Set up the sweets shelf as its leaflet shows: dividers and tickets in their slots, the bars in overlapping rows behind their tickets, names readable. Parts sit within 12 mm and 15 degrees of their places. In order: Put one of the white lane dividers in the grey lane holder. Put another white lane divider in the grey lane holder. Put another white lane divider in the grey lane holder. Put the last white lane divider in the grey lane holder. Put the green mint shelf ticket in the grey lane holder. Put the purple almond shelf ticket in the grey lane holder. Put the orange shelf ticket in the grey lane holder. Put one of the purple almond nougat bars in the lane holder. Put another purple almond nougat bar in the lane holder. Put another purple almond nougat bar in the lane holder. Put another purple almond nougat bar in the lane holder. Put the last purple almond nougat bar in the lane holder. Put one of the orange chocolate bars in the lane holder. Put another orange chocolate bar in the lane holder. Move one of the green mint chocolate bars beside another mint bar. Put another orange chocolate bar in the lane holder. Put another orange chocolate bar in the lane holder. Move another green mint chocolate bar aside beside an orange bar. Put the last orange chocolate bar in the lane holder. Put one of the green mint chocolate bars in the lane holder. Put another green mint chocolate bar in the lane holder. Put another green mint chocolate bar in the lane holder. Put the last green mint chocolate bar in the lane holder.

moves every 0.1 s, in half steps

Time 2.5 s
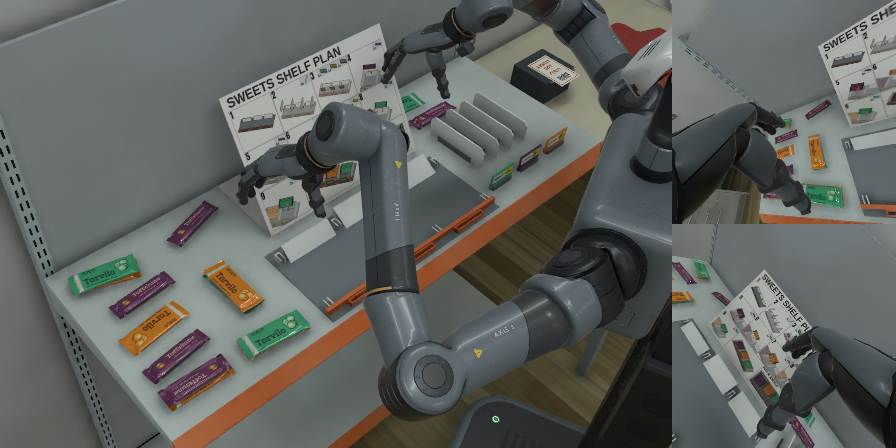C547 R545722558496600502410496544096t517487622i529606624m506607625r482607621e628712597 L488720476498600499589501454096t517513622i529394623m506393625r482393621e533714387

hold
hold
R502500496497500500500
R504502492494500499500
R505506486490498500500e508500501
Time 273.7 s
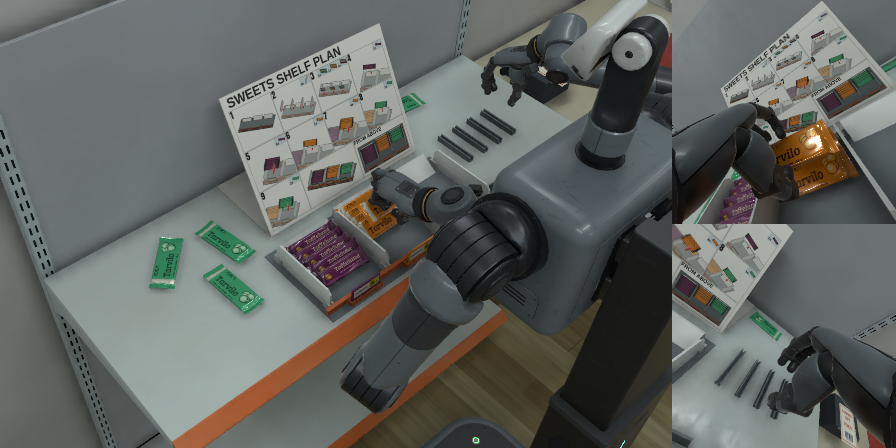C547 R599757598497600503434496575042t517517624i526576625m506576625r487540567e693716536 L534775528469589533567545441024t517481608i526426609m506455564r486457557e522763419

L496524501503500497500
L493548501508502494500
L494554502507502497500
L496548501
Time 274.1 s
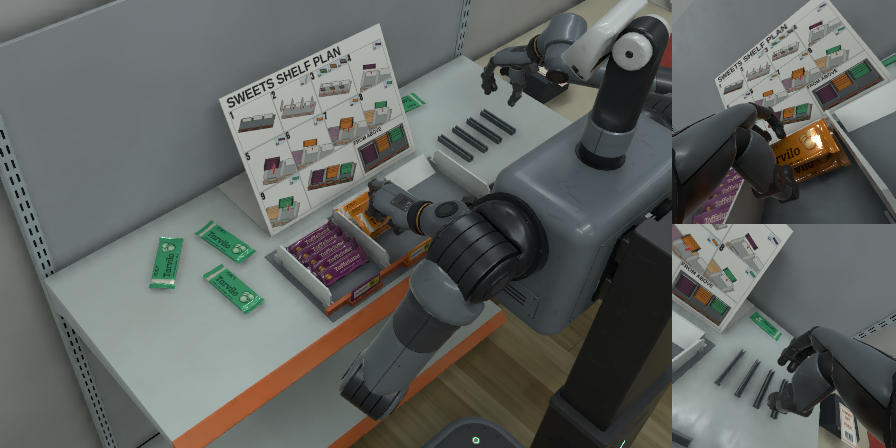C547 R599757598497600503434496575042t517517624i526576625m506576625r487540567e693716536 L533785529471588537568546442024t517481608i526426609m506455564r486457557e522763416

L500538500502500499500e496498495
L502526499
hold
hold
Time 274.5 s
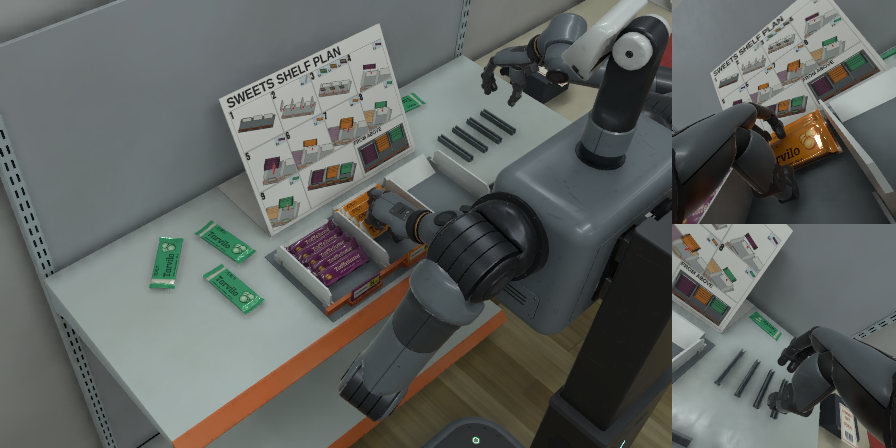C547 R599757598497600503434496575042t517517624i526576625m506576625r487540567e693716536 L533789529472588537568546443024t517481608i526426609m506455564r486457557e522762415

hold
L500500500
Lt502493498i499506498
L502500499t501498500i500502500
Lt500501500i500499500
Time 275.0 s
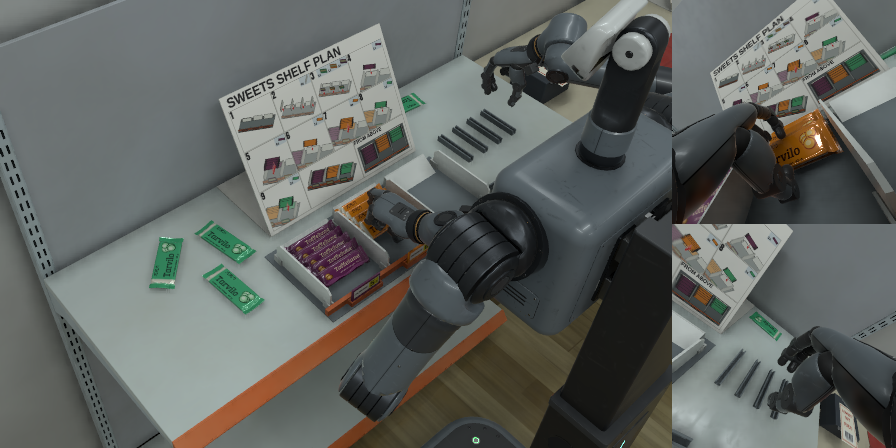C547 R599757598497600503434496575042t517517624i526576625m506576625r487540567e693716536 L533789529472588537568546443024t517481608i526426609m506455564r486457557e522762415

L502500496
L502502496t499503500i500497500
L502502496t500505501i501495501m500500502r500501501
L502500496t500505502i500495502
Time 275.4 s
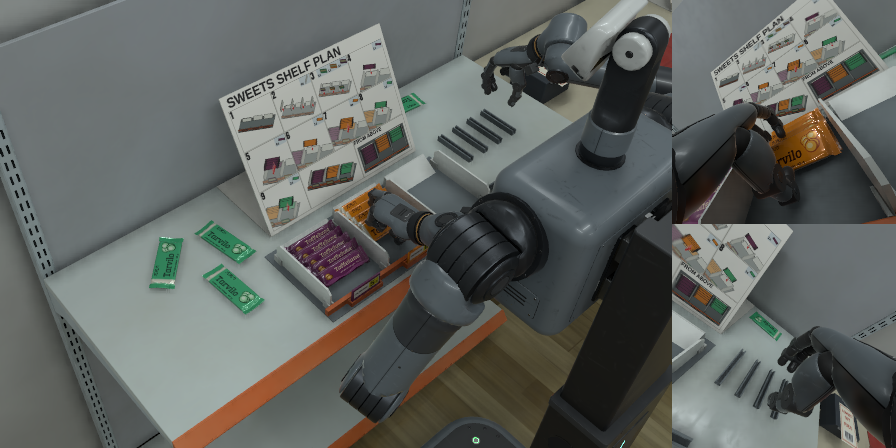C547 R599757598497600503434496575042t517517624i526576625m506576625r487540567e693716536 L533789528472588537568546443029t516484608i527423609m506455564r486458557e522762415

L502500496
L502500496t500501501i500499501r500500501
hold
hold
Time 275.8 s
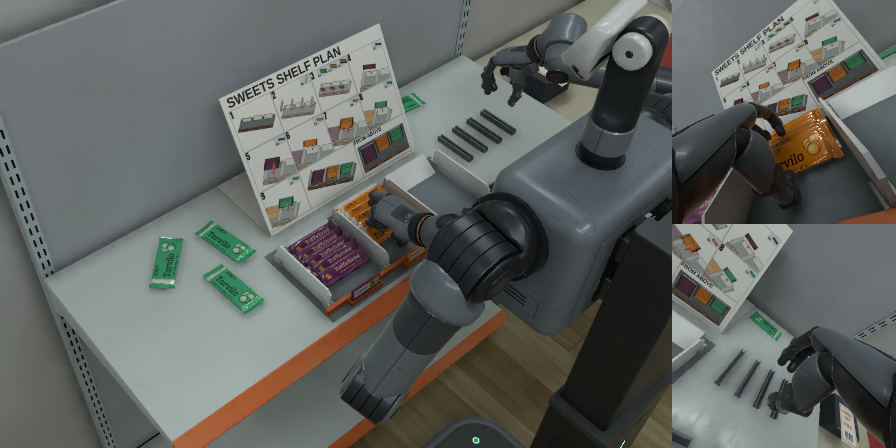C547 R599757598497600503434496575042t517517624i526576625m506576625r487540567e693716536 L534789527472588537568546443033t517487610i527420611m506455565r487458558e522762414

hold
L505478491t500502502i500499502m500501504r500501504
L510454481m500500506r500501505
L505440481498502501500t500501501m500500506r500501505
